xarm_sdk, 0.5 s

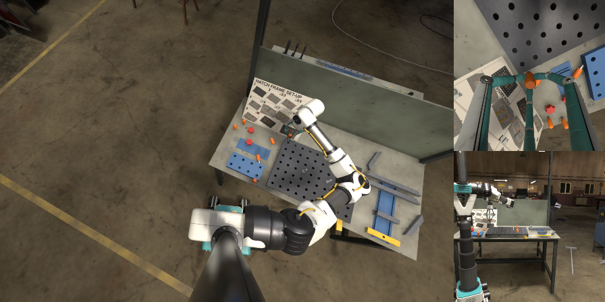R 554 -333 969, 0 4 -100, -24 97 4, 17, tips 0 -14 198, 13 8 199, -13 8 199. Base. Camera 34 -3 1971, 36 4 -93, 11 -99 0
arm.set_servo_cartesian([554.3, -333.1, 968.5, 177.7, 0.5, -166.3])
arm.set_gripper_position(84)
arm.move_thumb(0.0, -13.9, 198.2)
arm.move_index(13.2, 8.2, 199.1)
arm.move_middle(-13.5, 8.3, 199.2)
base.move(0.0, 0.0, 0.0)

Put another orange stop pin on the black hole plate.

arm.set_servo_cartesian([489.3, -425.5, 965.3, 174.9, 0.3, -166.4])
arm.set_gripper_position(129)
arm.move_thumb(0.0, 11.6, 188.5)
arm.move_index(-20.7, -11.8, 181.2)
arm.move_middle(20.5, -11.7, 181.9)
base.move(0.0, 0.1, 0.0)
